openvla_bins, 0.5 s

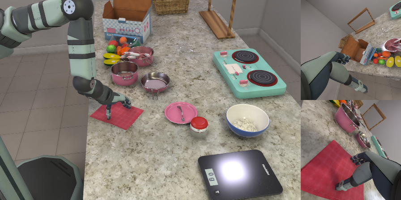R -134 44 1114, 3 77 64, 65 -50 57, 80, tips 12 -6 104, 17 86 105, 3 86 105, -11 86 102. L -356 -558 1182, 3 78 63, -61 51 -61, 81, tips 13 10 103, 18 -89 104, 3 -89 105, -11 -90 102. Camera 741, -3 -78 -63

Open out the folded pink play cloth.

121 138 116 130 179 169 242 129 130 128 128 128 128 128 127 129 128 128 128 128 128 128 128 128 128 255 128 128 128 128 128 128 128 128 128 128 128 128
